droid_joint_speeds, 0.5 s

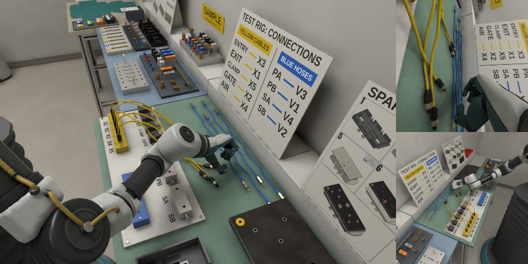R joints -16 42 93 -9 -42 19, 390 -561 890, 6 -60 -79, 100 0 7, 9, tips 17 30 106, 18 64 107, 6 43 74, -10 40 66, -21 39 59. Torso joints 446. Base. Camera -165 -668 1480, 72 27 -64, 35 -94 0

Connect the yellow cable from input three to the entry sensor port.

[0.14, -0.13, -0.13, 0.24, 0.03, -0.48, 0.91, 0.000, 0.000, 0.000, 0.000, 0.000, 0.000, 0.000, 0.000, 0.000, 0.000, 0.000, 0.000, 0.000, 0.000, 0.000, 0.000, 0.000, 0.000, 0.000]
